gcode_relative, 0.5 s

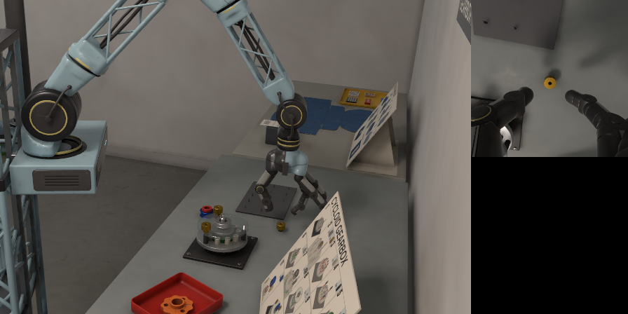R 673 -57 79, 0 0 -100, 96 -27 0, 48, tips 0 -37 176, 30 125 156, 0 35 178, -30 125 157. Camera 334 -1448 792, 13 92 -37, 99 -12 5

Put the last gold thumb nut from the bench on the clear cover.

G91 G1 X2.0 Y1.5 Z-40.7 A0.0 B0.0 C0.0 S35.4
M100 (thumb) 0.0 5.3 0.3
M100 (index) 0.0 -1.3 0.8
M100 (middle) 0.0 -6.7 -0.3
